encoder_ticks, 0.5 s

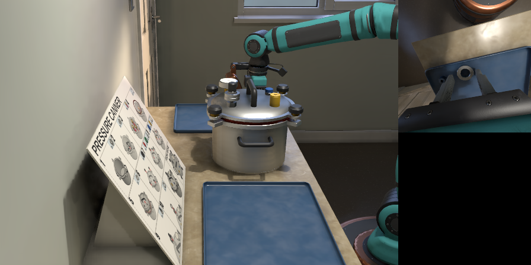R joints 38 -5 112 0 73 -33, 482 -327 895, 0 0 -100, 8 100 0, 50. Camera 820 1115 1439, -9 -91 -40, -100 9 0
2477,1991,3321,2047,2878,1668,50

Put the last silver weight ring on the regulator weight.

2477,1995,3337,2047,2859,1668,50
